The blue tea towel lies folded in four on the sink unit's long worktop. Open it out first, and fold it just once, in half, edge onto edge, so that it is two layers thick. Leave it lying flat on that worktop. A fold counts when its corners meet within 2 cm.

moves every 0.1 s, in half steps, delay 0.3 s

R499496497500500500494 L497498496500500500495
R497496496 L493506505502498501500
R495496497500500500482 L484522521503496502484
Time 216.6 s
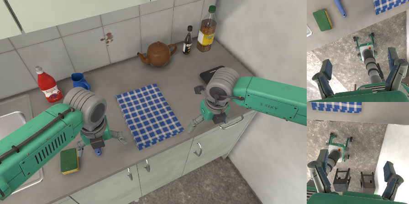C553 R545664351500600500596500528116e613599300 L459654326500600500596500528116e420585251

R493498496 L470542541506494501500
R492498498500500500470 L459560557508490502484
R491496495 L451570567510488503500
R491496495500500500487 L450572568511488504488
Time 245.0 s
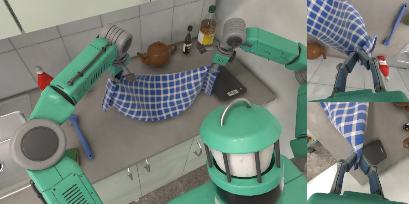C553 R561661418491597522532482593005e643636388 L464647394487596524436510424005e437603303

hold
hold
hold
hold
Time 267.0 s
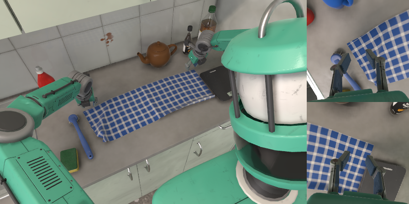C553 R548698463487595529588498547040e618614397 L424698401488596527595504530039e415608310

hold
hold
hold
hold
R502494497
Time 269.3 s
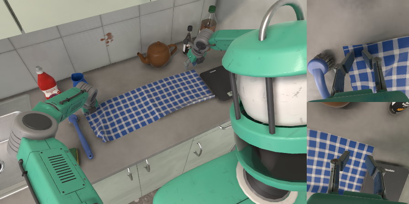C553 R547698465487595528590500544040e614617397 L421717405483595526584500554022e422621317

L485502498500506500500
L492494498500504500500
L497484496500502500510
L508462498
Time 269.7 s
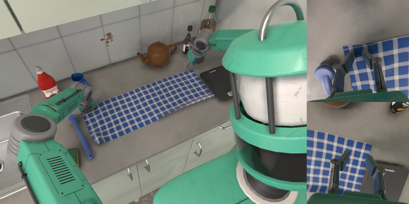C553 R547699465487595528590500544040e614617397 L417717406485595527587500549022e421623317

L522442498500500500517e499470497
L529434498e499468497
L528446495e502476501
L517468494
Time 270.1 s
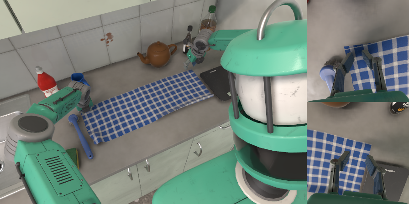C553 R547699465487595528590500544040e614617397 L417714406486595527588500547022e420621316

hold
hold
hold
hold
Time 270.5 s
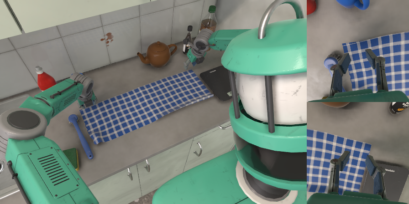C553 R547698465487595528590500544040e614616397 L422704406486595527588500547039e419614315

hold
R500516509497502498500 L500508500
R499534518492502498500 L501520503
R498540520490502497500 L501524503
R498528515493502496500 L499516502
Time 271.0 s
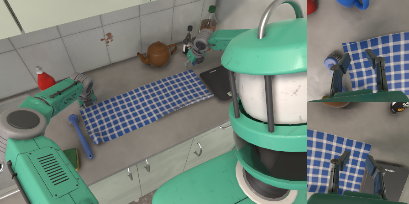C553 R547699465487595528590500544040e614616397 L422704406486595527588500547039e419614315

R500522509495500497500 L500510500
R501520507497500498500 L501512498
R501520510497502498500 L503514499
R491512516498500499500e426554477 L500512500
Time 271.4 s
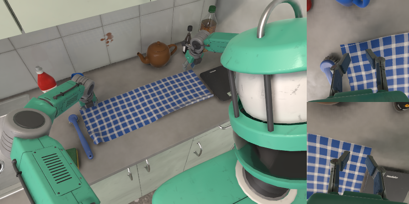C553 R546706470490597522591500542040e605625396 L421709407486595527588500547039e420617316

R495514513499500497500e409568470 L499512502
R506528497497502496500e425562467 L500516500
R513530484497504498500e454538479 L502522497
R510510487e477514492 L502516497
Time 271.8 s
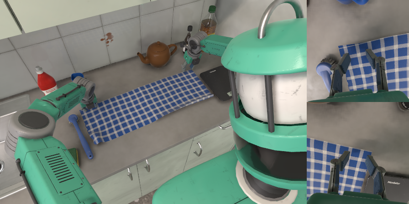C553 R545710473491598519591500542040e596632394 L421712407486595527588500547039e421619317

Re487504495
hold
hold
hold
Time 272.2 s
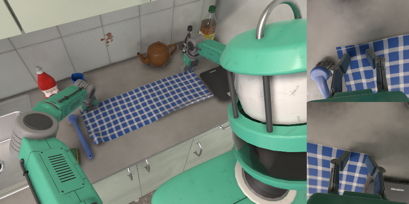C553 R546716474492598517591500541040e587640390 L421716408486595527588500547039e422622318

hold
R505494491506500501469 L502496497502500501470
R506496490511500504483 L502496497502500501485
R510498487517500507500 L504496497
R509498489520498509500 L504496500499500502507
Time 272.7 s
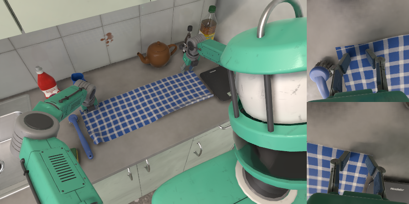C553 R546715474492598517591500541040e588640390 L421716408486595527588500547039e423622318

R505500491522498510500
R502502492521500512500 L502498497502500501500
R502504492514500508500 L500502496
R503506495505500503506 L499506497
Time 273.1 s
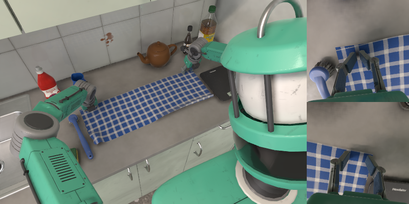C553 R547716473489595528591499541040e605639394 L421716408485595527588500547008e423622318

R502504497 L501504498
R500504496500500500490 L502504497500502500490
R500502496498500499490 L499504497
R500502496498500499490 L497502496498500499490
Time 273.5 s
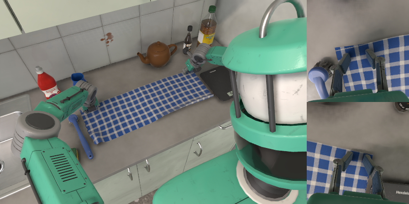C553 R547717472484591538591499541036e613638395 L421717408485595528588500547039e423623319

R499502497500500500490 L497502496497498501490
L500504496499500502490
R502504497498500499490 L500502496499500502490
R502504497498500499490 L497504496500500500490
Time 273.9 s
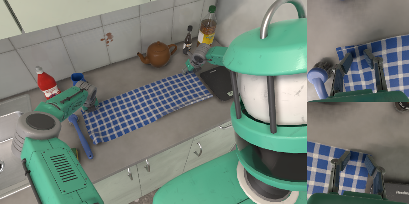C553 R547717472484591537591499541038e613639394 L422717408486595528589500546029e423623319

R502504497500500500490
R504502497500500500490 L497502496499500502490
R504502497499500497490 L496502495499500502490
R503502499499500497490 L497502496499500502494
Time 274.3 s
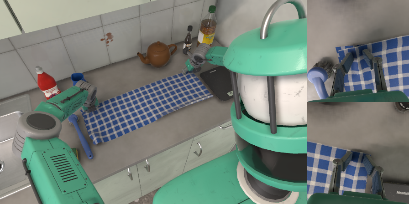C553 R547717472483591537591500541026e613639394 L422717408486595528588500547020e423623319

R504502497500500500490 L496502495499500502495
R505500498500500500491 L497498496
R507492499501500498494 L497490496e501506498
R505480498499500497495 L496478495e497502498
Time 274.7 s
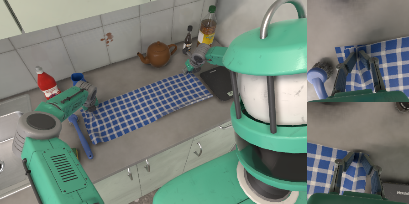C553 R546717472483591537591500541019e612639394 L422717408486595528589500547004e423623319

R507460499 L494462494
R506444497 L495448493
R508442498 L497444494
R507452499500500500490 L496450495
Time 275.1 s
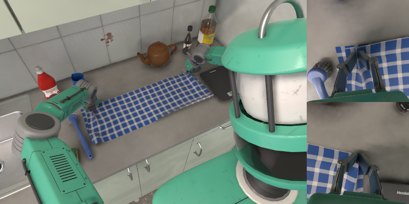C553 R546716472483591537591500542006e613638395 L422716408485595528589500546005e423623318

R506470501 L494470494
L494488494
hold
L496496495500498500490
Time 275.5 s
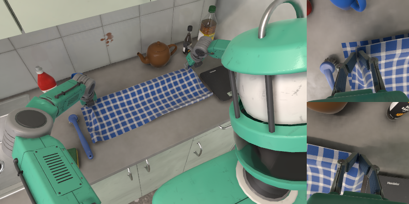C553 R546706472483591537591500542006e616632396 L422706408485595528589500546005e421616317

hold
hold
hold
hold
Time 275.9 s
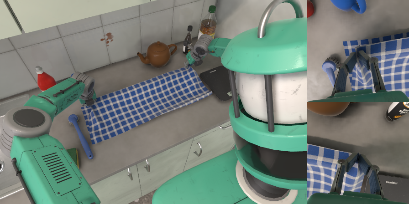C553 R546705472483591537591500542005e617632396 L422705408486595528589500546005e421615317

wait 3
R512480484503500495500 L501480487501500503500
R514462467505500491500 L509462475
R519438446504498489500 L520438461503502504500e476460473
R522426432505498487500 L528426449503504502500e473450467
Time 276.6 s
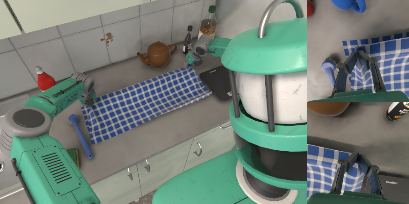C553 R546705472483591537591501542005e617632396 L422705408486595528589500547004e420615316

R525422422506498485500 L535424442503504502500e477442464
R528430417505498482500 L538430436e480442461
R531440412504498484500 L541438427502502501500e478452458
R535448409504500484500 L542446416502502501500e476456452
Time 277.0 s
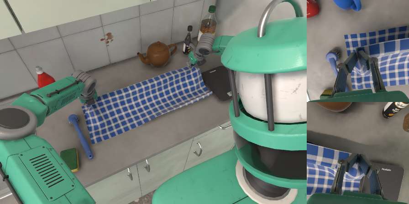C553 R549695462488591540590493543005e626623396 L426695402485594530589500545003e416606311

R541458406504500484500 L543456407502500501500e479460452
R541464406504500484500 L543462407502500501500e481466455
R537472422505500487500 L535472421502500501500e486476464
R527478444503500490500 L527480444e490486476
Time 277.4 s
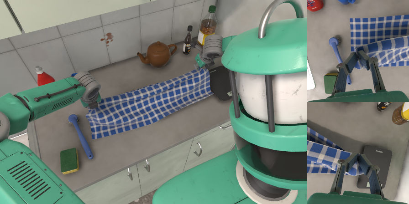C553 R555683445497589545588482543005e636615394 L435683388484593532590500543003e411594300

R514488471 L513490468
hold
R501498498499502497500
L501496498
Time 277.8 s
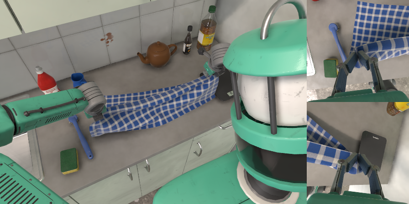C553 R563677429503587548586473542005e643610392 L442677372483592534590500543003e407588292

L502496497502500501500
hold
hold
R501496498
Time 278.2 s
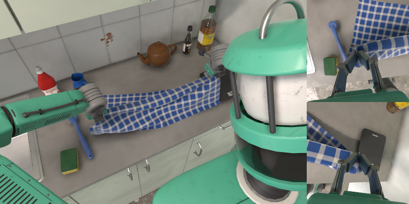C553 R563677428505588548586472542005e643610392 L443677371484593533590500543003e407588291

hold
hold
R500496500 L501496498
hold
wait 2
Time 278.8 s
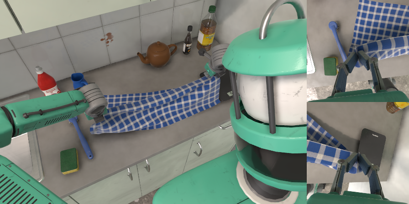C553 R563677428505588548586472542005e643610392 L443677371483592534590500544003e407588291

L501498498
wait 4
L499496497
R500496496
Re497506501 Le502506501
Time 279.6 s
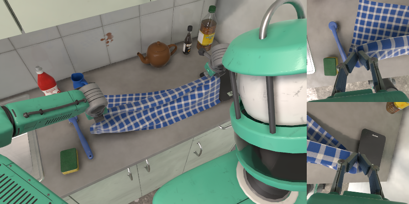C553 R563676428505588548586472542005e643610392 L443677371483592534590500543003e407588291

Re498510499 Le503510499
R501496498e498512499 L502496497e502512497
Re498512499 Le502514497
Re498516499 Le502518497
Re501520498 L499496497e503520495
Re501522498 Le501522494
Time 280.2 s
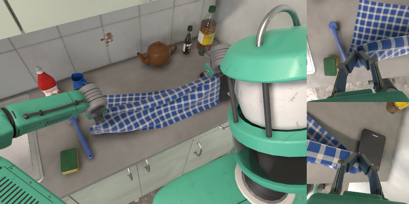C553 R563677428505588548586472542005e643611392 L443677371483592534590500544003e407589290

Re499522497 Le503524495
R501494498e499522497 Le504524493
Re499524497 Le504526493
Re499524497 Le504526493
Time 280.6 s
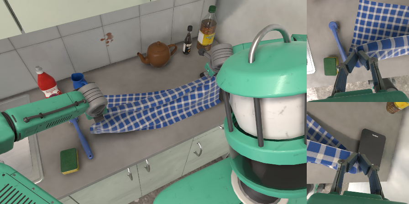C553 R563677428505588548586472542005e644615391 L443677371483592534590500543003e407592288

Re497522498 Le504526493
Re497524498 Le506528494
Re497526498 Le506530494
Re497528498 Le506530494
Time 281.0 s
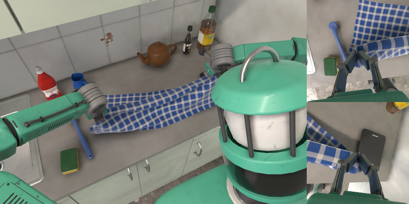C553 R563676428505588548586472542005e644620391 L443677371483592534590500544003e408597286

Re497526498 Le506530494
Re495526497 Le505532496
Re495526497 Le505532496
R501498498e495526497 L501498498e506532497
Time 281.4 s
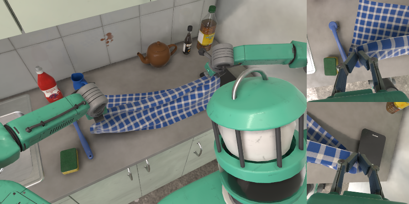C553 R563676428505588548586472542005e644625390 L443677371483592534590500544003e408603283

Re495524497 Le505528498
Re494520499 Le504522500
Re496514500 Le503516502
Re496512500 Le503514502
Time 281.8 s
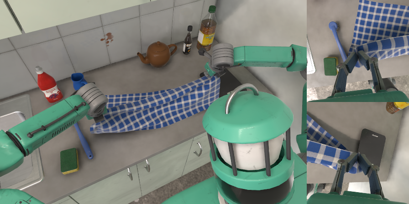C553 R563676428505588548586472542005e644630389 L443677371483592534590500544003e409609281

L501500498
hold
hold
hold
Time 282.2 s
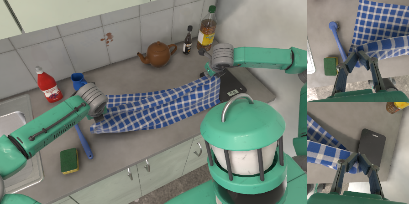C553 R563676428505588548586472542005e644633388 L443677371483592534590500544003e410612280

hold
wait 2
R501498498 L497502517499504502500
R498498499500502500500 L495508541497508505500
R499500502502504501500 L493516570493512508500e528516568
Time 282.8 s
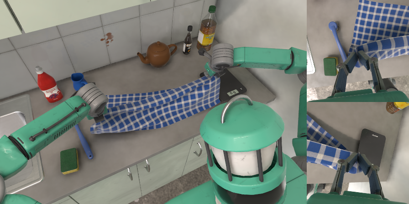C553 R563676428505588548586472542005e644633388 L443677371483592534590500544003e410612280

R499502502502504501500 L493520590494514510500e538522583
R500500500502504501500 L491524598493516512500e543528591
R500498500502504501500 L493526599495518513500e548530591
R500498500502506501500 L494534593496518511500e548538586
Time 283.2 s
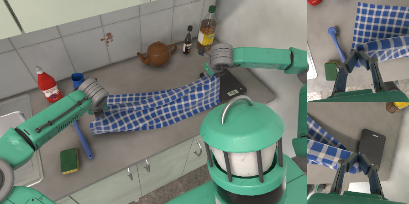C553 R563676428506588548587472541005e643633388 L442679379482593532592504539003e413613287

R500500500502508501500 L497544588496520511500e549546580
R500500500502508501500 L499554580497520514500e548554575
R500498500502508501500 L501562576497518514500
R500498500502508501500 L504566571498518512500
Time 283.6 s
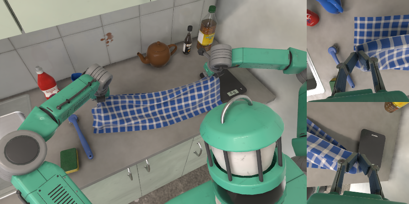C553 R563677429507587549588472537005e643633388 L440685400479593529595513527003e422619305

R500498500502508501500 L504566566497518510500
R500498500502508501500 L505562549503514499500
R500498500502506501500 L507556529510508487500
R499496497503504499500 L505550512512506479500
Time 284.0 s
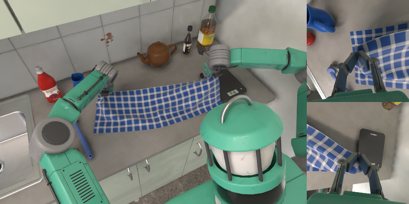C553 R563678430509587549591473532005e642633389 L440698416475592528596522514003e432630320

R499496497503504499500 L503544506511504476500e475550495
R498496499 L503538504512502475500e471548491
R498500503 L500530500513500477500e469540485
R496506511 L495514493509498484500
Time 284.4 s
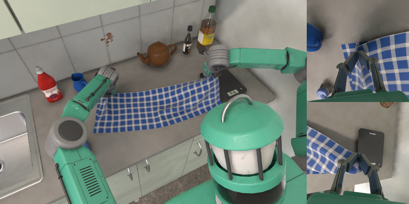C553 R563678431511586550592473527005e641633389 L441711424482593533598516508003e434640324

R494512522501500498500 L492502489504496493500
R489520540502500497500 L484500487499494497500
R484528553503498495500 L478500486498490499500
R481532558503498495500 L475500484497488501500
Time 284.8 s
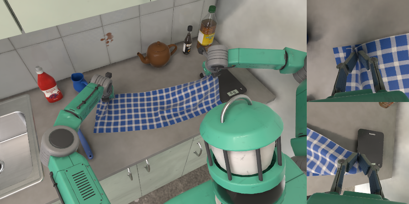C553 R563679432511586550593473526005e640634389 L441717425496591540600501508003e428647321

R481530558503498495500 L476500482497488501500
R482532556503498495500 L476500482498488499500
R480534556503498495500e455528514 L476500482498488499500
R476540551503496495500e453532515 L474500481498488499500
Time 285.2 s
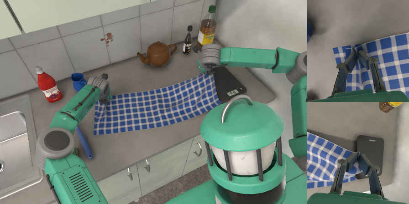C553 R560685442514585551591470527005e634636391 L438717423494592540599500514003e426645320

R472542546504494493500e449532513 L474500481497486501500
R471544543502492492500 L472500480497486501500
R472546542501492494500 L474500481498486499500
R472546542501492494500 L474500481498486499500
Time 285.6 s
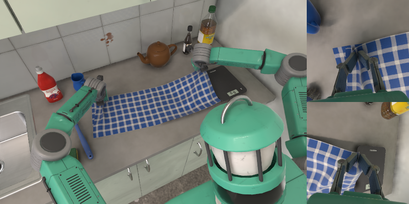C553 R556693454516584552590466528005e626641394 L433717420492592538597500522003e424644317

R472546537500492496500 L474500481498486499500
R475542528498492503500 L478500483497488501500
R481536517496494511500 L481500485497492501500
R485532510493494517500 L485500485496494500500
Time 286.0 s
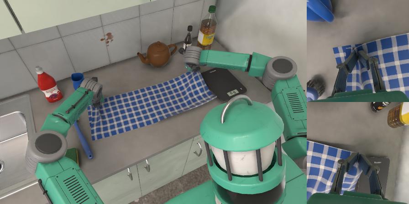C553 R550703464518583553586461532005e615646396 L428717416488592536595499532003e422642315

R486532508489496519500 L486500488e496518500
R488526505488496525500 L488500489498496499500e496516503
R493518501485498531500 L491500492500496500500
R497510498487500527500 L495500493
